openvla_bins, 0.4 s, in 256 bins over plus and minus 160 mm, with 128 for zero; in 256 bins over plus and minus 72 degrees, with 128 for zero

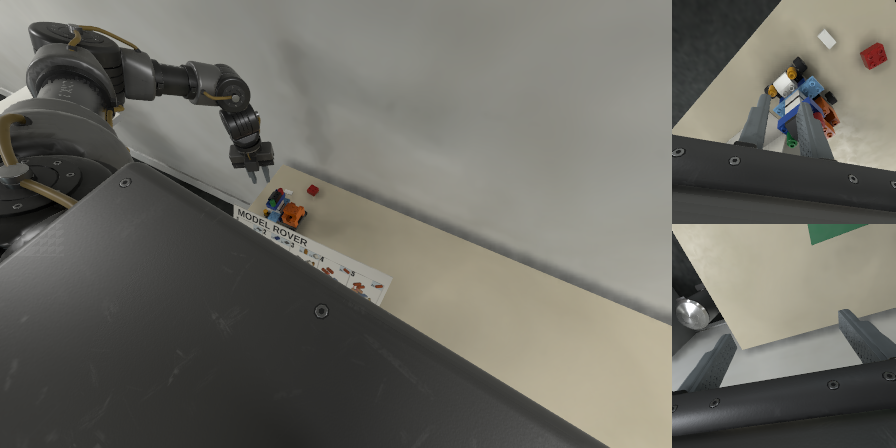R 568 183 222, 0 47 88, -85 -47 25, 110. L -230 -140 824, 0 52 85, 99 -11 6, 29. Base. Head 32 62. Camera 831, 0 -47 -88

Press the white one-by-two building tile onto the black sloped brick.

128 128 128 128 128 128 255 149 122 194 131 95 69 68 128 128 128 128 128
